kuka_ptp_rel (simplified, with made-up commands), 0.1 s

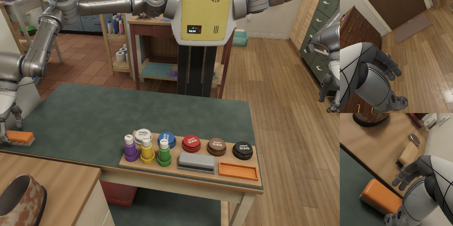R joints 49 85 -68 78 79 -33 17, 659 -694 849, 1 -12 -99, 100 -8 2, 58, tips 13 14 134, 26 88 135, 7 88 135, -11 44 71. L joints 98 96 -122 131 41 -43 85, 565 400 922, 0 0 -100, -100 -9 0, 42, tips 14 -21 135, 25 -80 135, 7 -80 135, -12 -81 131. Torso joints 650. Base. Camera 1193 -138 1376, -78 -2 -63, -2 100 0

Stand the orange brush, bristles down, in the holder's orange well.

R: PTP_REL {A1 -0.38, A2 -0.33, A3 -0.04, A4 -0.26, A5 -0.32, A6 0.42, A7 0.18}
R: GRIP(58.1)
L: GRIP(42.6)
